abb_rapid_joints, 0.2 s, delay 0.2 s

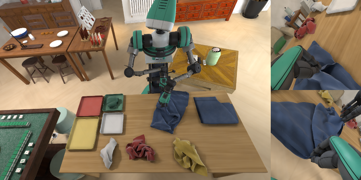R joints 55 22 -99 121 10 -98 100, 306 37 28, 0 0 -100, 100 0 0, 0, tips 16 44 125, 23 55 126, 3 50 125, -12 47 122, -27 49 109. L joints 47 20 -53 95 32 -70 21, 522 -18 99, 0 0 -100, -84 55 0, 0, tips 11 -45 124, 22 -48 125, 1 -51 126, -12 -47 122, -28 -49 109. Torso joints 285. Base. Camera 1131 -152 1108, -61 -8 -79, -1 100 -9
T_ROB_R: MoveAbsJ [55.1,21.8,-98.5,120.9,10.3,-97.5,99.5], vmax, fine, tool0;
T_ROB_R: g_MoveTo 0.0;
T_ROB_R: Set_thumb [15.9,44.0,124.7];
T_ROB_R: Set_index [22.8,55.4,126.4];
T_ROB_R: Set_middle [2.8,50.2,125.0];
T_ROB_R: Set_ring [-12.3,47.1,121.8];
T_ROB_R: Set_little [-27.1,49.1,109.2];
T_ROB_L: MoveAbsJ [46.6,20.1,-53.0,95.5,32.1,-70.5,21.3], vmax, fine, tool0;
T_ROB_L: g_MoveTo 0.0;
T_ROB_L: Set_thumb [11.5,-44.5,124.2];
T_ROB_L: Set_index [21.5,-48.5,125.1];
T_ROB_L: Set_middle [1.1,-51.1,126.1];
T_ROB_L: Set_ring [-12.4,-47.1,121.9];
T_ROB_L: Set_little [-28.1,-49.2,109.3];
Set_torso [285.2];
Set_base [0.0,0.0,0.0];

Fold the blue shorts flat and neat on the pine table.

T_ROB_R: MoveAbsJ [55.1,21.8,-98.5,120.9,10.3,-97.6,99.6], vmax, fine, tool0;
T_ROB_R: g_MoveTo 0.1;
T_ROB_R: Set_thumb [20.2,79.4,105.4];
T_ROB_R: Set_index [19.2,33.2,115.9];
T_ROB_R: Set_middle [4.8,40.9,119.7];
T_ROB_R: Set_ring [-12.3,47.0,121.7];
T_ROB_L: MoveAbsJ [46.7,20.5,-52.7,96.1,32.4,-71.0,21.3], vmax, fine, tool0;
T_ROB_L: Set_thumb [20.2,-78.2,105.6];
T_ROB_L: Set_index [19.1,-29.4,115.6];
T_ROB_L: Set_middle [4.6,-39.2,120.0];
T_ROB_L: Set_ring [-12.4,-47.7,121.9];
T_ROB_L: Set_little [-28.0,-49.2,109.3];
Set_base [-0.2,0.0,0.0];
